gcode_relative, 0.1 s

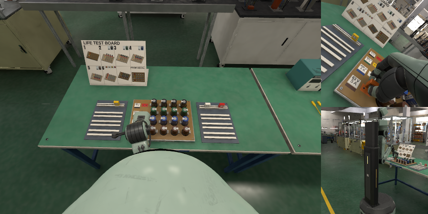R 452 106 72, 4 1 -100, 100 1 4, 10, tips 20 43 148, 31 72 149, 9 71 149, -14 51 67. Base. Head 0 55. Camera 102 0 769, 57 0 -82, 0 -100 0

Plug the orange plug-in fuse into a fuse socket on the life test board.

G91 G1 X-0.4 Y-0.1 Z-0.7 A0.2 B-0.3 C0.1 S0.0
